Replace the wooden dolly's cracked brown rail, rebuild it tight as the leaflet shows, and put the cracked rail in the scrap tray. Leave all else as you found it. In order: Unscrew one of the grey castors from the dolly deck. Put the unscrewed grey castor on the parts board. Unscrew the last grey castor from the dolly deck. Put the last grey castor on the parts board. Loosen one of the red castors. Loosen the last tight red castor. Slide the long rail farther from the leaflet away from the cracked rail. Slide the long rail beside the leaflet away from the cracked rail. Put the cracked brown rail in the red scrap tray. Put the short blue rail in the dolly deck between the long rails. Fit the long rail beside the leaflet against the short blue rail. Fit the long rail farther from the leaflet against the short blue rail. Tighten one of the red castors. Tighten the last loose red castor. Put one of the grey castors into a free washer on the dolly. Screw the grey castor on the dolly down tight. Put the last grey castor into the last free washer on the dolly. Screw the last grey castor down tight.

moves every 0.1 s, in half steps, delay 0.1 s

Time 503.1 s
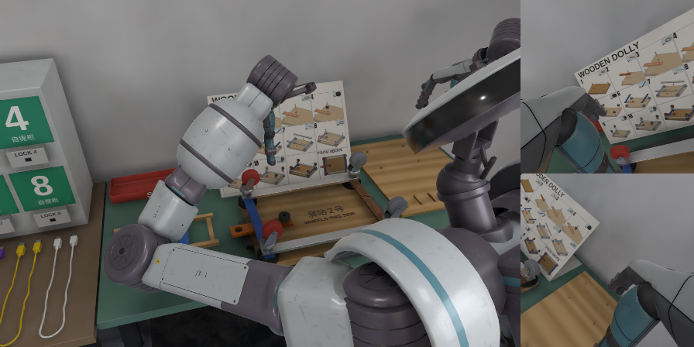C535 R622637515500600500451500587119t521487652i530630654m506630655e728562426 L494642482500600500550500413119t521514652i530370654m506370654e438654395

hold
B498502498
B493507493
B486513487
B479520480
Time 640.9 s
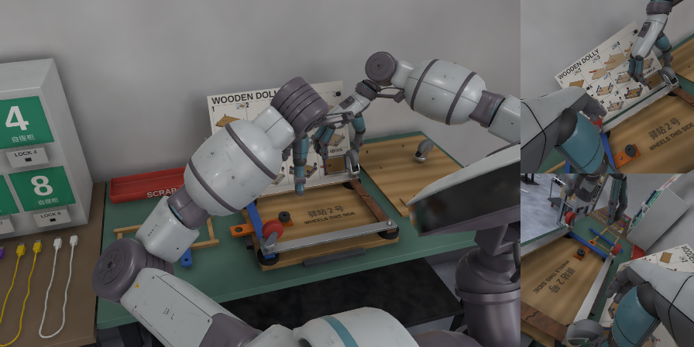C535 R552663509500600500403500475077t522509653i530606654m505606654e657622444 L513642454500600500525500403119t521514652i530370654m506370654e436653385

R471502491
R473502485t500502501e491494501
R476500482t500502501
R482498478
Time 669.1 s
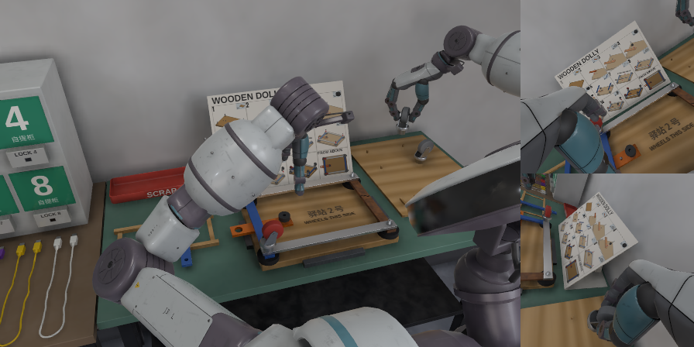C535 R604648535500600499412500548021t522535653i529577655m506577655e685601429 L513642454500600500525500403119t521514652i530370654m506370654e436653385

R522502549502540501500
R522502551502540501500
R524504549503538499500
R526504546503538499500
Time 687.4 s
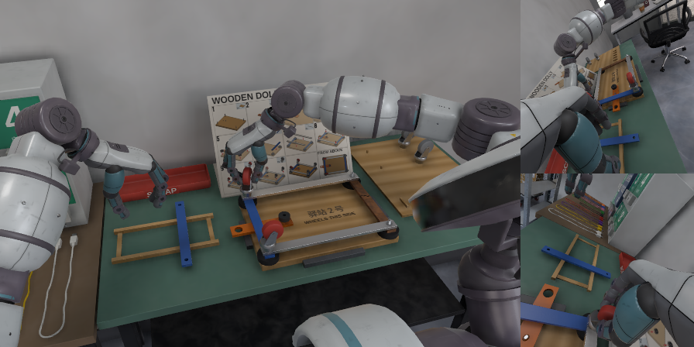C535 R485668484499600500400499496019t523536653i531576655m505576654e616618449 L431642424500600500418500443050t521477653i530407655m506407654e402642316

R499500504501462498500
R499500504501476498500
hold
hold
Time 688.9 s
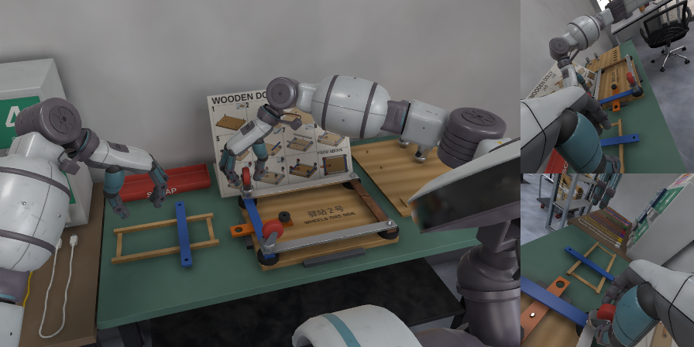C535 R485668485500600500403500475040t522527653i530588654m505586654e611621449 L431642424500600500418500443050t521477653i530407655m506407654e401642316

Rt500490500i500509500m500511500
Rt500489500i500507500m500512500
Rt500489500i500509500m500511500
Rt500493500
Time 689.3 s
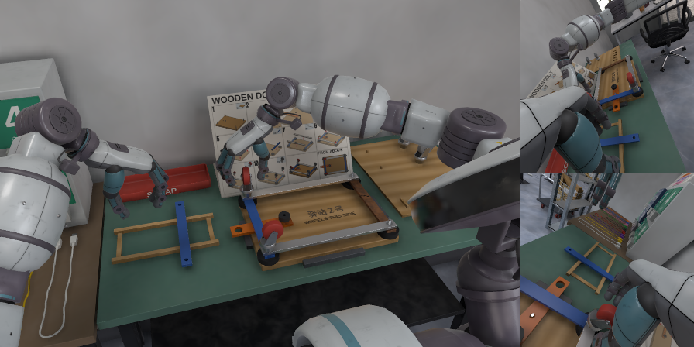C535 R485668485500600500403500475069t521513653i530602654m505602654e611621449 L431642424500600500418500443050t521477653i530407655m506407654e402642316

hold
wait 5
R500496500
R501490498
R494484500
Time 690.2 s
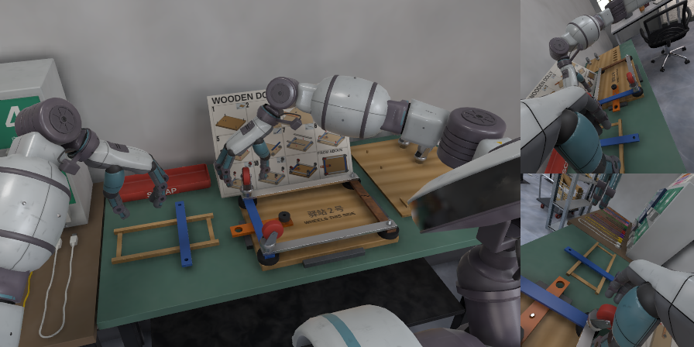C535 R485668485500600500403500475075t521510653i530606654m505606654e611621449 L431642424500600500418500443050t521477653i530407655m506407654e402642316

R487482502
R480484504
R477488506
R475494507e468490496
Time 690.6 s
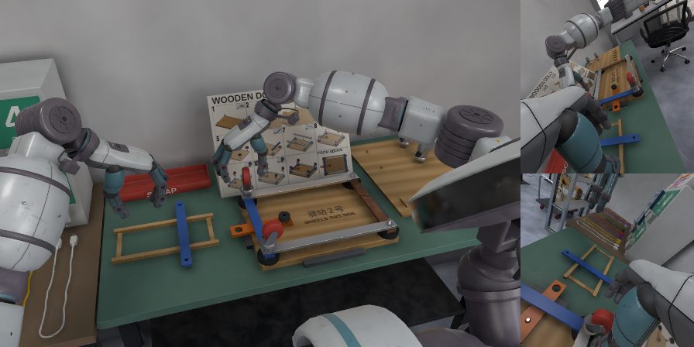C535 R482664485500600500403499475075t521510653i530606654m505606654e607619448 L431642424500600500418500443050t521477653i530407655m506407654e401642316

R476498509
R476500511
R476500511
R472500508
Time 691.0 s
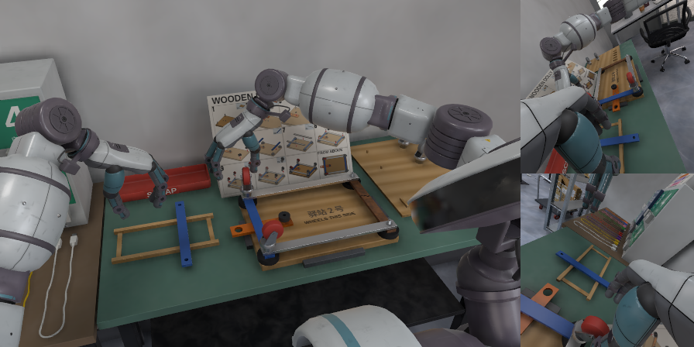C535 R477663487500600500403500475076t522509653i530606654m505606654e600619447 L431642424500600500418500443050t521477653i530407655m506407654e401642317

R470500503t499501500
R470500497
R471500491t499502500
R475500486
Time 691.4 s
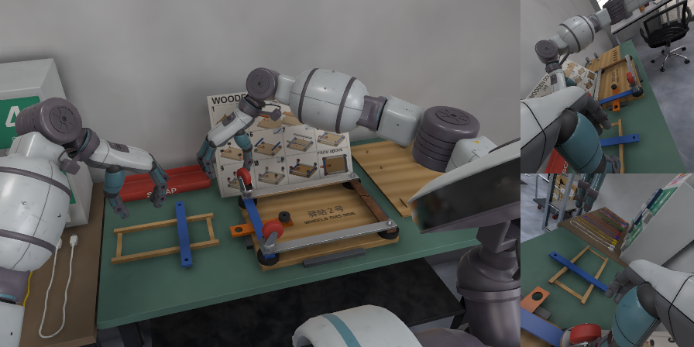C535 R472663488500600500403500475078t521508653i530606654m505606654e595619446 L431642424500600500417500443050t521477653i530407655m506407654e401642317

R477498480t500503500
R480500477t501504500e490490499
R483500474
R490500472
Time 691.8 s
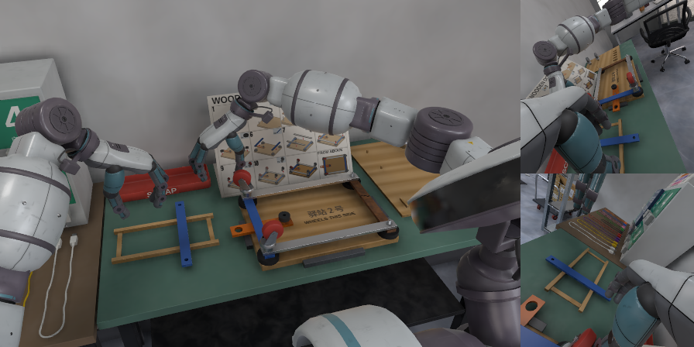C535 R467663484500600500403500475076t520509653i530606654m505606654e591618446 L431642424500600500418500443050t521477653i530407655m506407654e401642317

R498500472500500500500t502502501
R505500472
R511500472
R515500473
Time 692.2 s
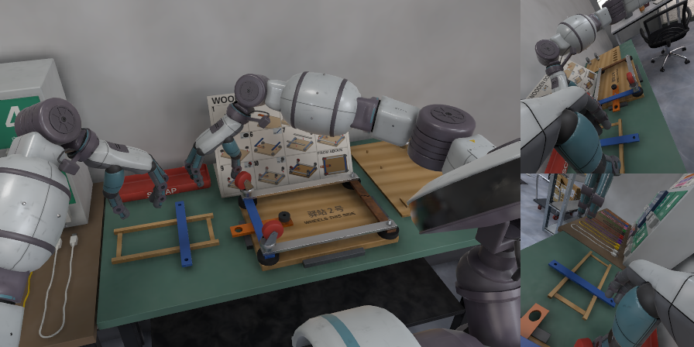C535 R467663478500600500403500475073t520512654i530606654m505606654e595617446 L431642424500600500418500443050t521477653i530407655m506407654e401642317

R518500476t503499500
R522500482t503498500
R525500487t503497500e532494506
R528500492t502496499
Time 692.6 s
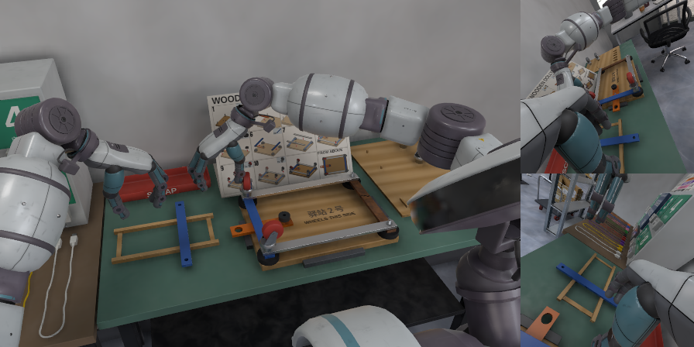C535 R470663473500600500403500475072t522513654i530606654m505606654e601617448 L431642424500600500418500443050t521477653i530407655m506407654e401642316

R528498496t501495499
R530500503
R531500510t499496500
R527500515t498496500
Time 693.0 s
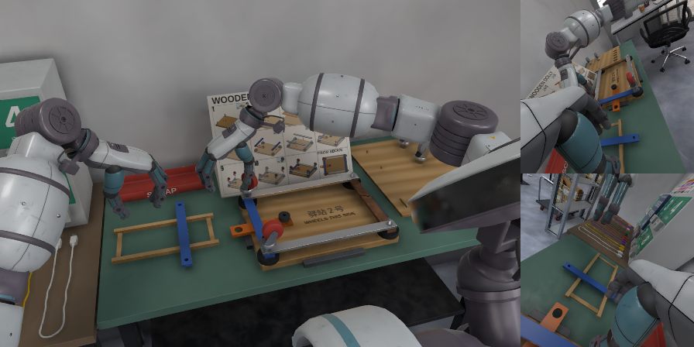C535 R475663473500600500403500475075t524511653i530606654m505606654e606617448 L431642424500600500418500443050t521477653i530407655m506407654e401642316

R524500516
R519500520
R516500524t498499500e506498502
R510500528t498499500
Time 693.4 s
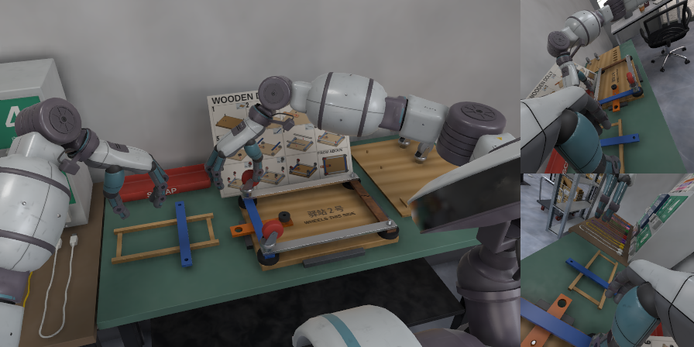C535 R480663476500600500403500475077t523508653i530606654m505606654e610618449 L431642424500600500418500443050t521477653i530407655m506407654e401642316

R506500529t497499500
R499500529t497500500
R495500528
R488500526t498501500
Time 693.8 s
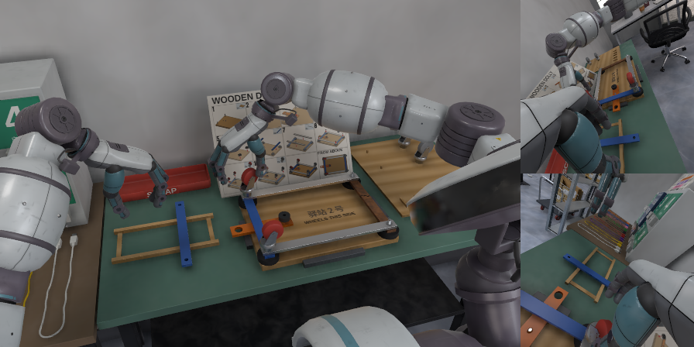C535 R482663482500600500403500475078t522507653i530606654m505606654e608618449 L431642424500600500417500443050t521477653i530407655m506407654e401643317

R482500524t498502500
R476500522e464494493
R474500517t498503500
R473500513
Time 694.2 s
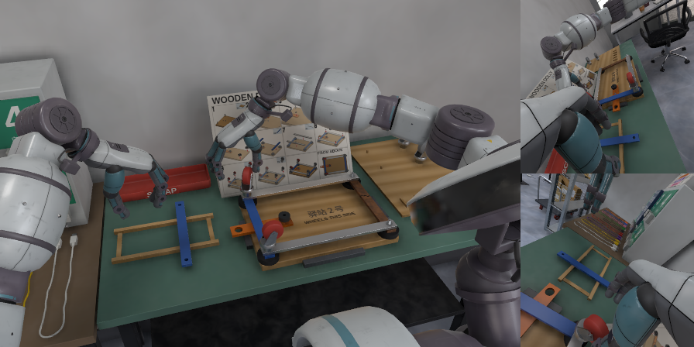C535 R478663487500600499403500475078t520508653i530606654m505606654e601618448 L431642424500600500417500443050t521477653i530407655m506407654e401642317

R470502508t500503500
R470500503t500504500
R470500495
R474500488t501503500
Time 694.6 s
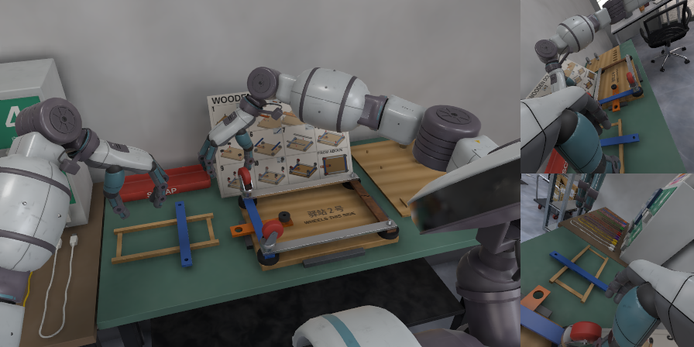C535 R473663489500600500403500475077t520509653i530606654m505606654e595618446 L431642424500600500418500443050t521477653i530407655m506407654e401642317

R474500482
R479502479
R482502478t502503501
hold
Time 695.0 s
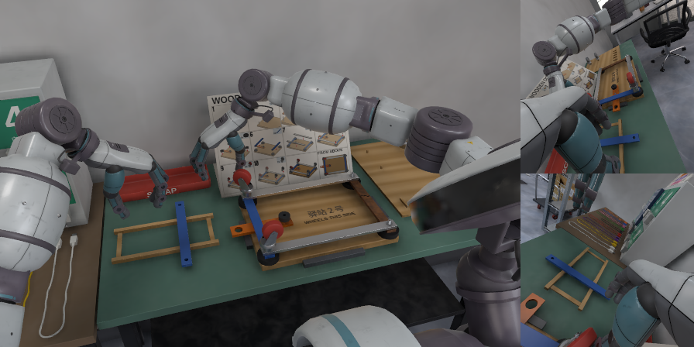C535 R468663485500600500403500475075t520510653i530606654m505606654e591619445 L431642424500600500418500443050t521477653i530407655m506407654e401642317

R496500492t503502501
hold
R500500500
Rt502500500e500492500
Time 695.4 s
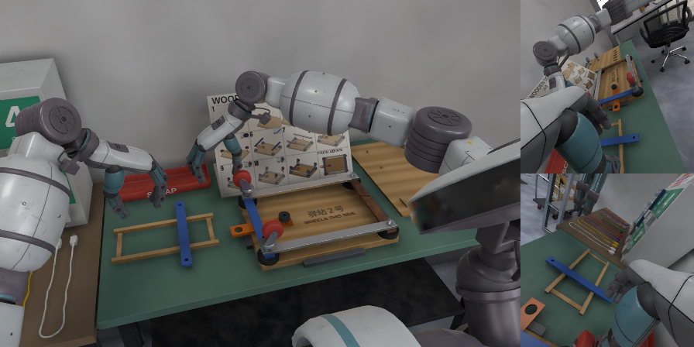C535 R467663484500600500403500475074t521512654i530606654m505606654e591619445 L431642424500600500418500443050t521477653i530407655m506407654e401642317

R499488502t501500499i500496500m501497500
R503462503t500504499i500493500m501494500
R509444499500506500500t500507499i500494500m500490500
R512446487500516500500t499504500i500495500m500495500
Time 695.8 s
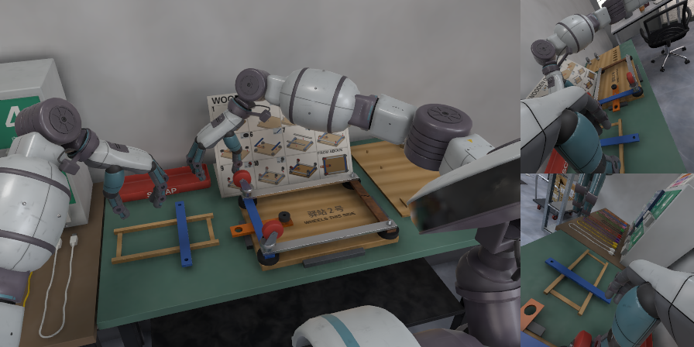C535 R467659484500600500403500475067t522514653i530601654m506602654e592615445 L431642424500600500418500443050t521477653i530407655m506407654e401642317

R518462474500526500500t500504500i500495500m500495500e554460508
R525478462500532500500t500504500
R529488455500536500500t500505500
R529496453500538500500t500499500e570452503
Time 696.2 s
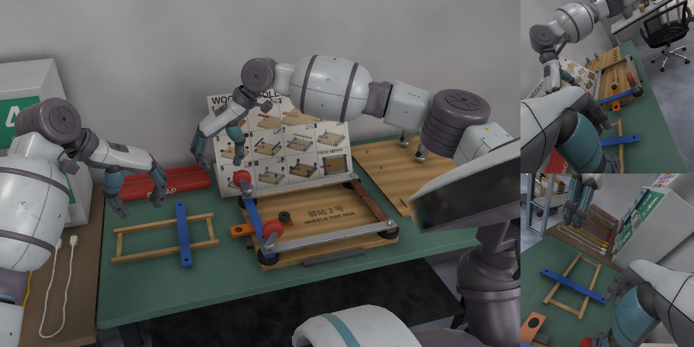C535 R471652478500600500400500494056t522519653i529596654m506596654e604606447 L431642424500600500418500443050t521477653i530407655m506407654e402642316

R529498455499540502500t500499500
R529498455497538501500t500500501
R529496453497538501500t500501500
R529498453500538500500e540436485
